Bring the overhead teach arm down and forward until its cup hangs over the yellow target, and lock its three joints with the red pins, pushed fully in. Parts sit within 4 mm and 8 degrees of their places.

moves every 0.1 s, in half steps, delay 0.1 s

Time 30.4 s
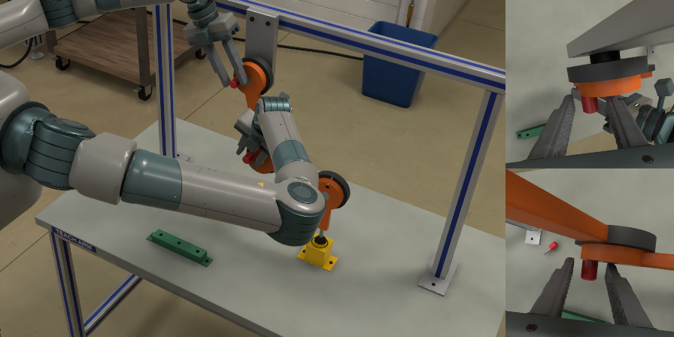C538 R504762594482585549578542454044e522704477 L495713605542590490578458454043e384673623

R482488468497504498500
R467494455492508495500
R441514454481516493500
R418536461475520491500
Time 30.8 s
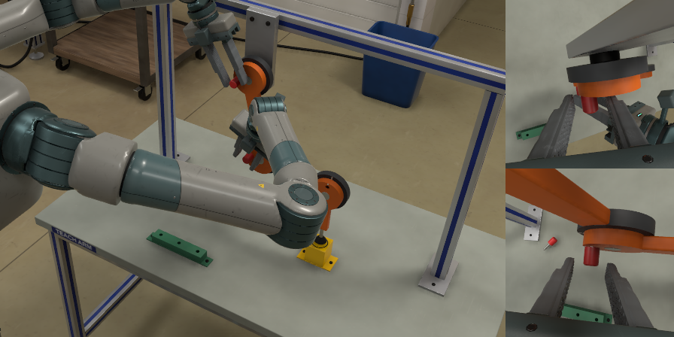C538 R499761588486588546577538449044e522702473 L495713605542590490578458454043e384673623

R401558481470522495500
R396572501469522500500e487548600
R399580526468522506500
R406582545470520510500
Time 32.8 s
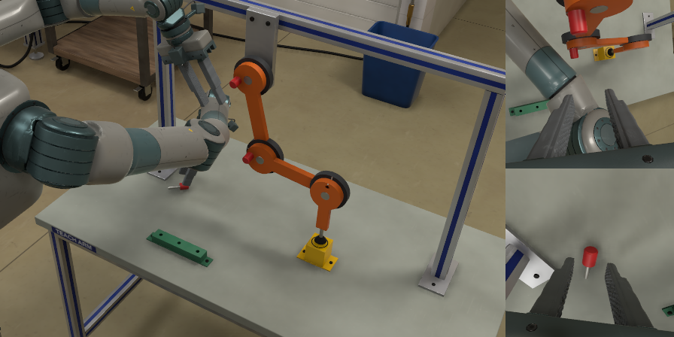C538 R458815636466594490526499403044e473728560 L482713582543590491578458455044e380673626

hold
hold
hold
hold
R498496496
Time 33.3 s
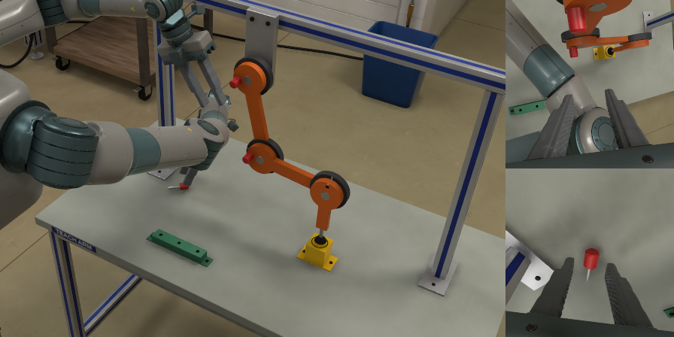C538 R458815636466594491525500403044e472728560 L482713582543590491578458454044e380673626

R497494493
hold
hold
hold
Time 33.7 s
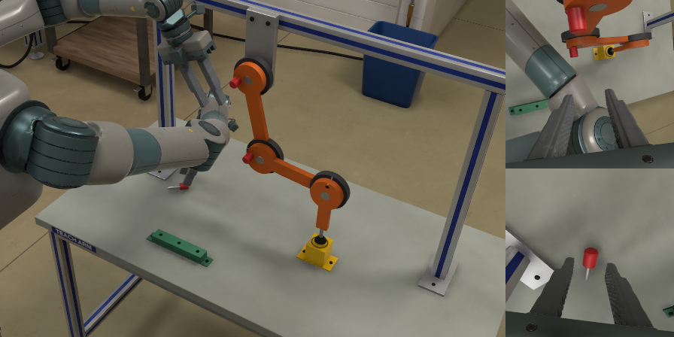C538 R458815636467594491525500403044e473728560 L482713582543590491578458454044e380673626

R497498498
R497504498
R497514498
R496526495
R495536497
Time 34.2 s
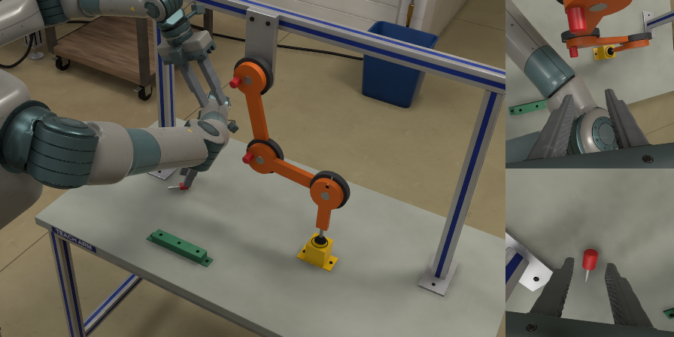C538 R458817636466594491525500403044e471729560 L482713582543590491578458454044e380673626

R498534496501502498500
R498526499
hold
hold
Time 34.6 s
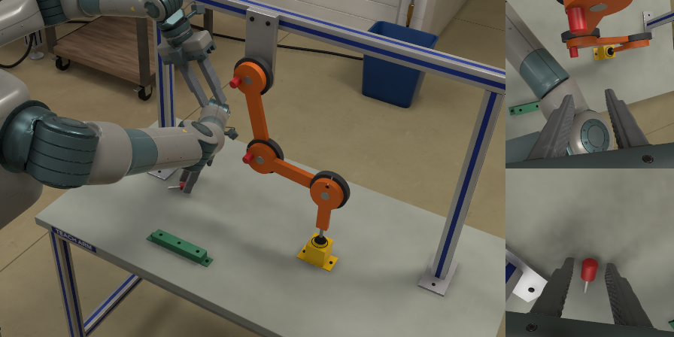C538 R458823636467594491525500403044e468730562 L482713582543590491578458454044e380673626

hold
R498498496
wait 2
R498496496500500500460
R498496496500500500460
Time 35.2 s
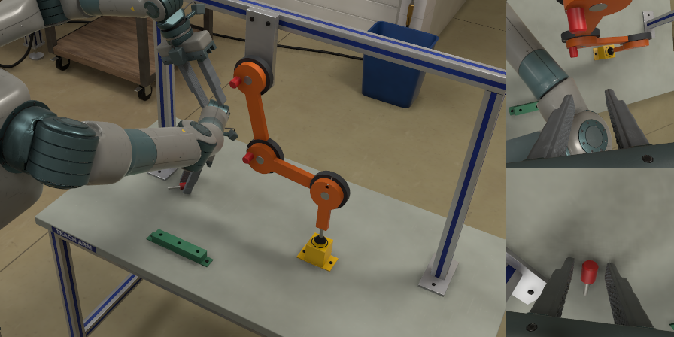C538 R458823636467594491524500403039e468730562 L482713582543590491578458454044e380673626

R498496496500500500461
hold
R496484495
R494464494
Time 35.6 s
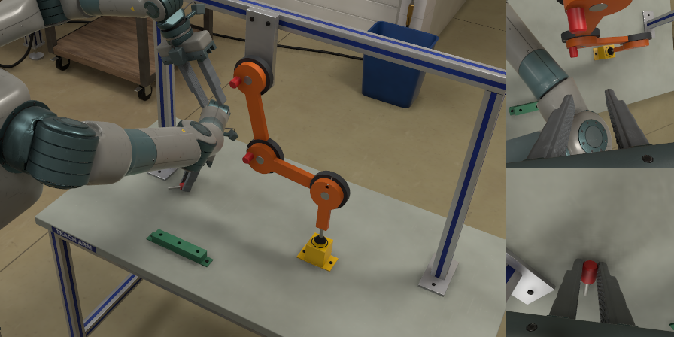C538 R458823636467594491524500403021e468730562 L482713582543590491578458454044e380673626

R487446480497508501500
R472434459492518505500
R460438440489526507500
R453446435487528509500
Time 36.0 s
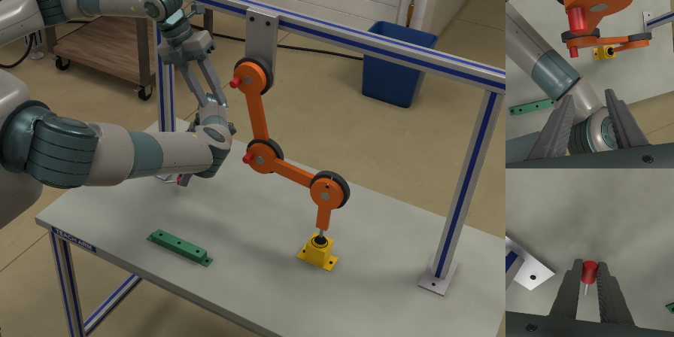C538 R454813631465593492516497401021e479731553 L482713582543590491578458454044e380673626

R459462448489522507500
R474476470
R487490487
R495496497499502502500
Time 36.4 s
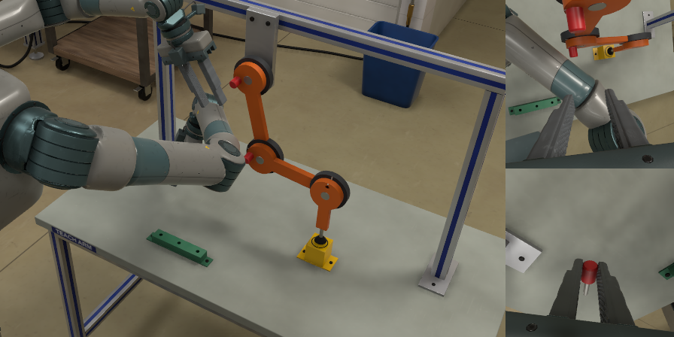C538 R450809625462592491507493400021e485732547 L482713582543590491578458454044e380673626

hold
hold
R492496483499504502500
R486494465496510502500
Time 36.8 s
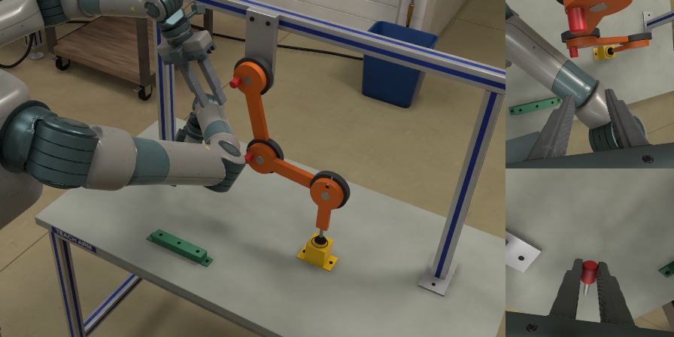C538 R450809624461592491506493400021e485732546 L482713582543590491578458454044e380673626

R479488435491518506500
R475482411487526509500
R475478393484534514500
R478476387485538517500
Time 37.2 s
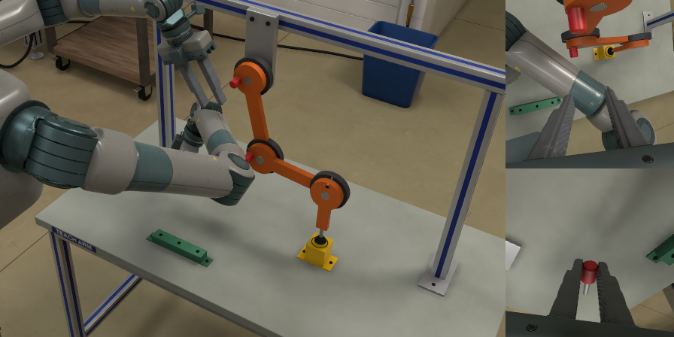C538 R446806611457590492492488401021e493736534 L482713582543590490578458454044e380673626

R488474391483540520500
R497472399485540521500
R509470407483538523500
R519468413485538524500
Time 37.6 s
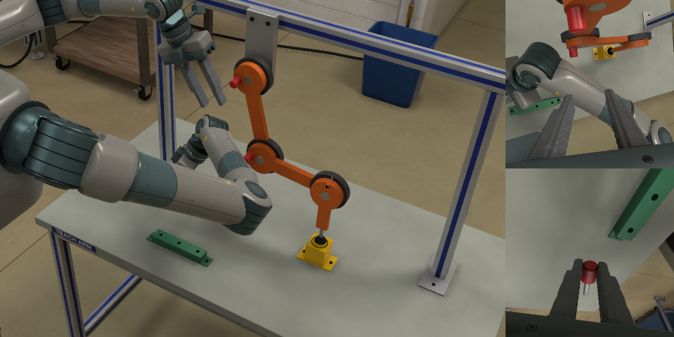C538 R445802594445584496471477407021e501738513 L482713582543590491578458454044e380673626

R530468418485538524500
R537468422487538525500
R546468427487538525500
R550466432487538528500
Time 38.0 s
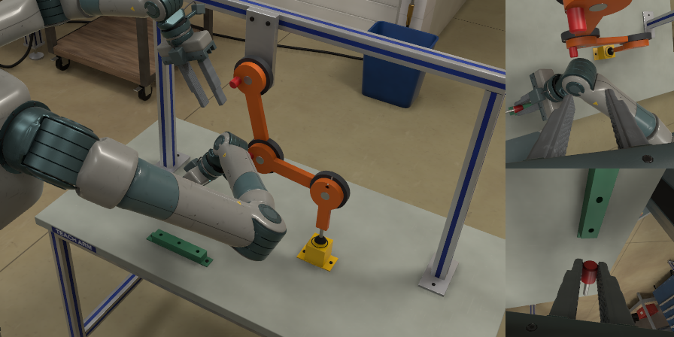C538 R451798582435576503457467416021e506737499 L482713582543590491578458454044e380673626

R556464436487538528500
R563464440487538528500
R570464445489536526500
R573464447487536528500
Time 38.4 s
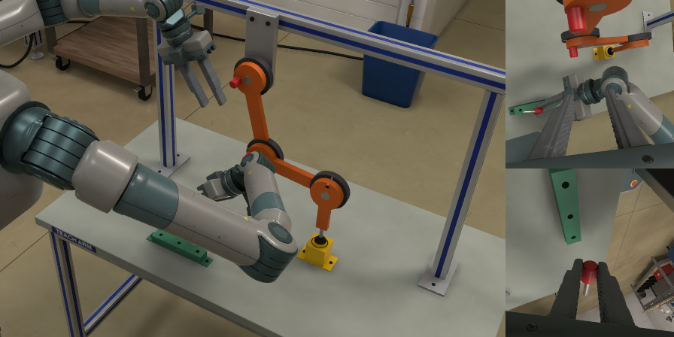C538 R463791570425564515445451432021e511731476 L482713582543590491578458454044e379673627

R578464450487536528500
R582464455487536528500
R589462459489534529500
R592462463489534529500
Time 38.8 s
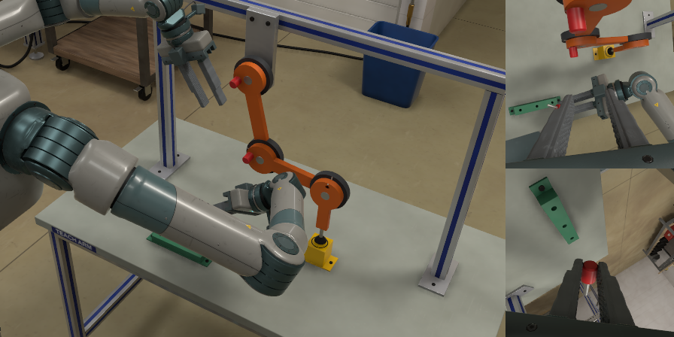C538 R477786561420553527441438448021e513725463 L482713582543590491578458454044e379673627

R597462466489534529500
R597464469486534529500
R601462471486534529500
R600462473486534529500
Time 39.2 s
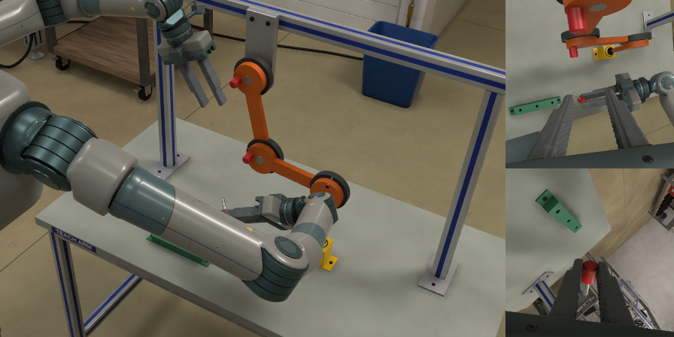C538 R494780556418541540445424465021e513720457 L482713582543590491578458454044e379673627

R603460475487534528500
R602460476486534526500
R603458479485534528500
R603456482485534528500
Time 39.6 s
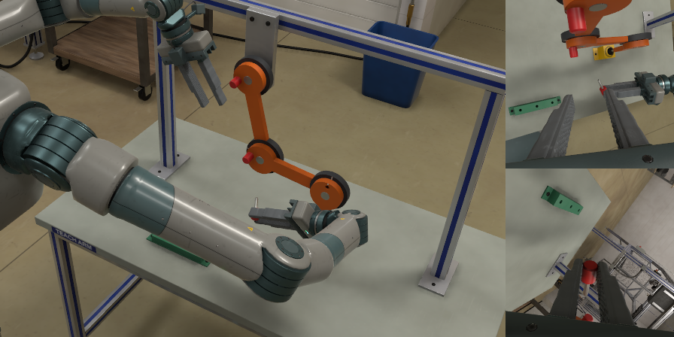C538 R512773552422532554453413483021e514718455 L482713582543590491578458454044e379673627

R601454485485534528500
R597454488483534527500
R593454490482534524500
R590456492482534524500
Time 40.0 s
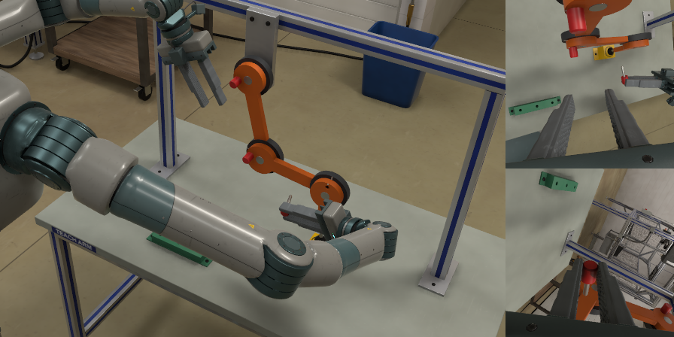C538 R530766549429525566466406500021e515716456 L482713582543590491578458454044e379673627

R578462499486530519500
R562472506488524516500
R543480515492516509500
R525488516
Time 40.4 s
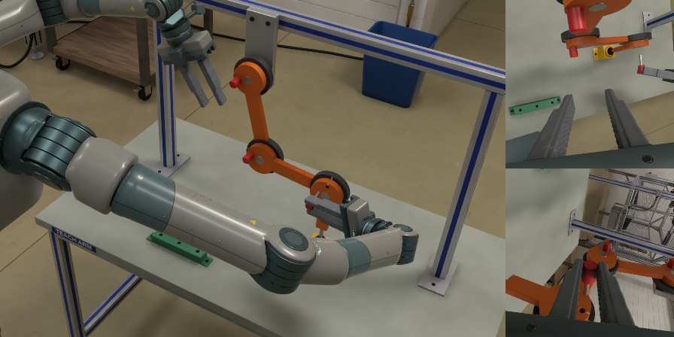C538 R542761549437524574476403511021e516714457 L482713582543590491578458454044e379673627

hold
R501496506500502500500
hold
hold
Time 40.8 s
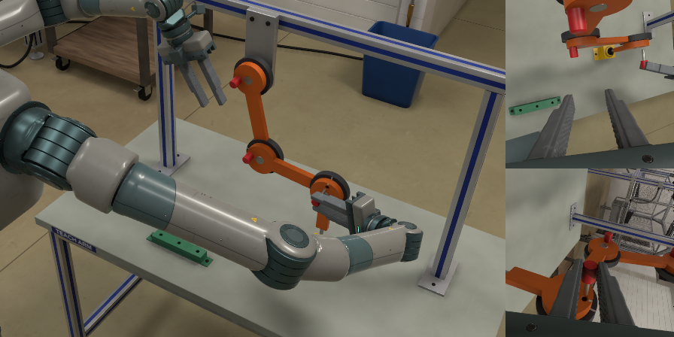C538 R544761552438524575478403513021e516715460 L482713582543590491578458454044e379673627

R497496498
hold
R497496501
R499496502
R502494508
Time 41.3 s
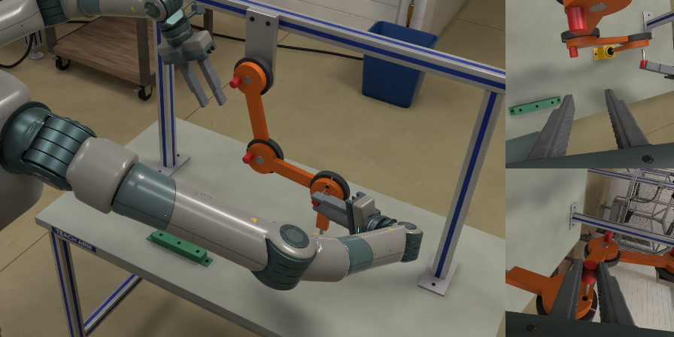C538 R544760552439524575478403513021e516715460 L482713582543590491578458454044e379673627

R504494512
R507494519
R510496522
R513494529
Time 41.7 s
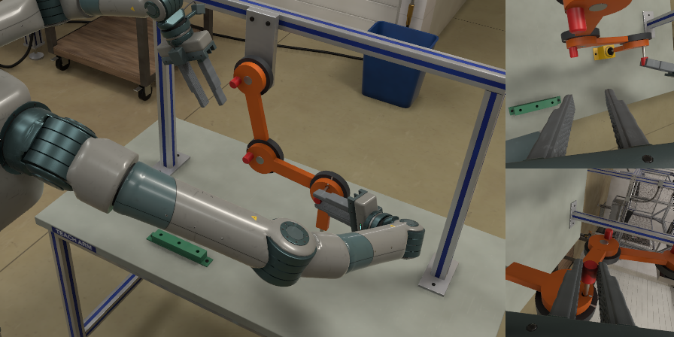C538 R546760554438524575478403513021e517716464 L482713582543590491578458454044e379673627

R517492534501500498500
R517492534
R514492530
R510492522
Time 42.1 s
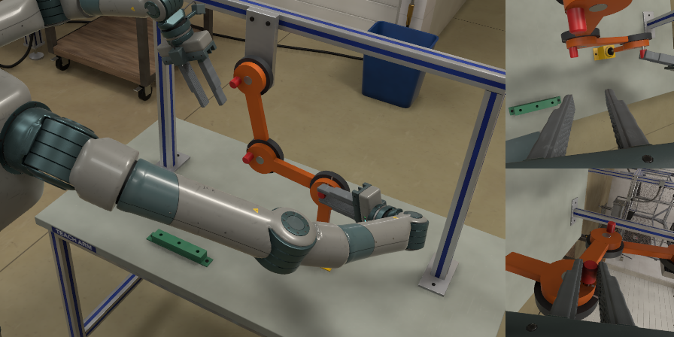C538 R549760560438525574478404514021e518717474 L482713582543590491579458454044e379673627

hold
hold
hold
hold
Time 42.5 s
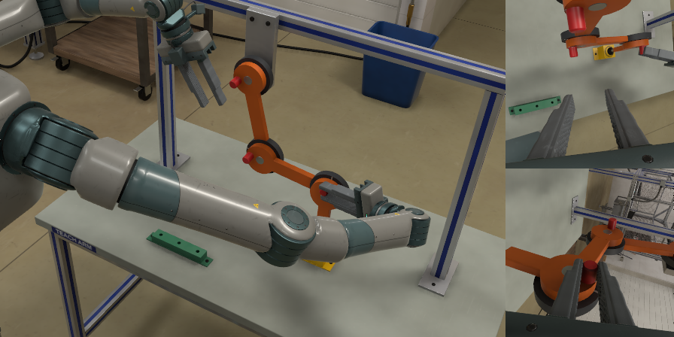C538 R550760561438525574477404514021e518717476 L482713582543590491578458454044e379673627

R499492502503502499523 L497498501
hold
R499492502
hold
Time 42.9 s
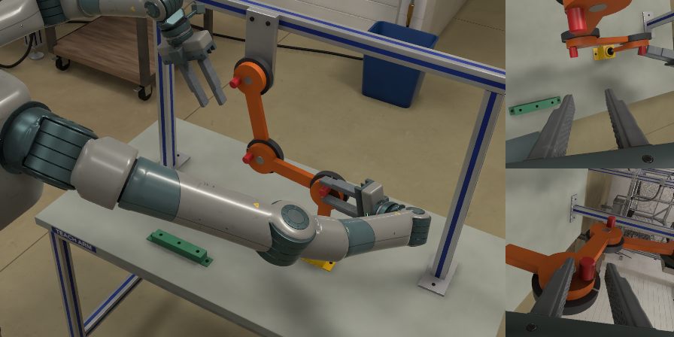C538 R551759562438525575477403513044e518717477 L482713582543590491578458454044e379673627

hold
R496496491
R499494483
R495492466
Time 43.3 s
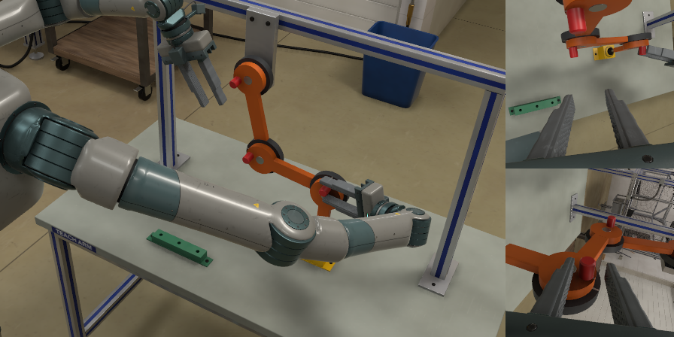C538 R551759561438524575477403513044e518717476 L482713582543590491578458454044e379673627

R487490449
R471492430
R454496419
R442498419
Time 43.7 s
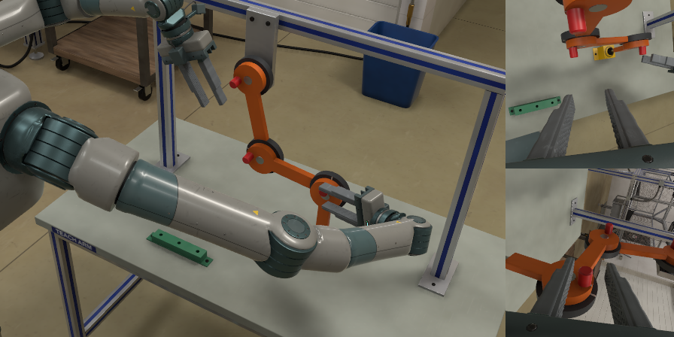C538 R549759553438525575477404513044e518715467 L482713582543590490578458454044e379673627

R438500426
R446498443
R460498458
R475498475
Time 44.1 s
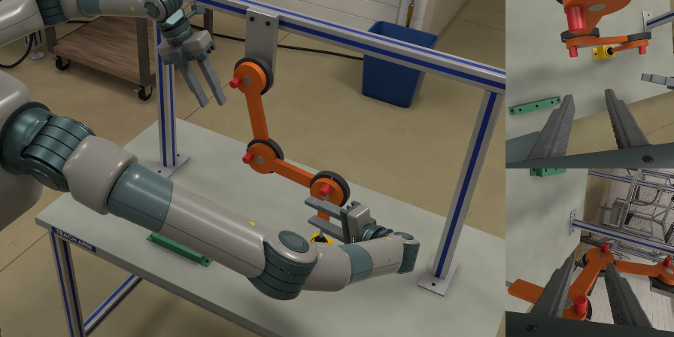C538 R539759540439525575477404513044e515707446 L482713582543590491578458454044e379673627

R487498487500500500500
R493498496
hold
hold
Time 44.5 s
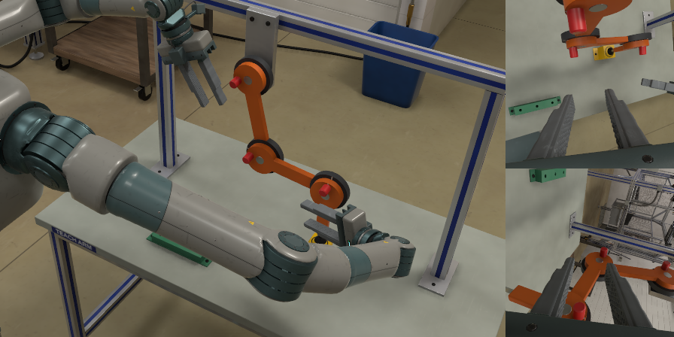C538 R538759539439525575477403513044e515705445 L482713582543590491578458454044e379673627

hold
hold
R496498500
hold
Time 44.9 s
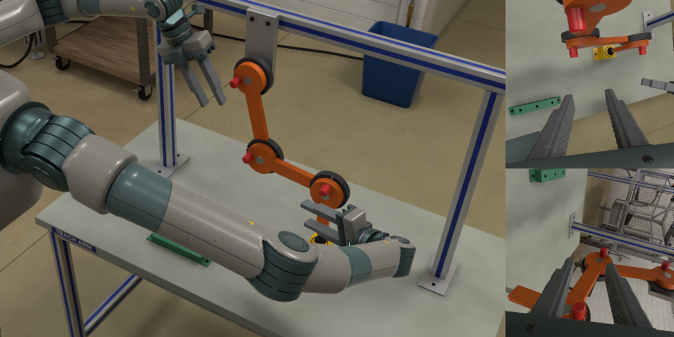C538 R538759539439525575477403513044e515705445 L482713582543590491578458454044e379673627

hold
R496496500
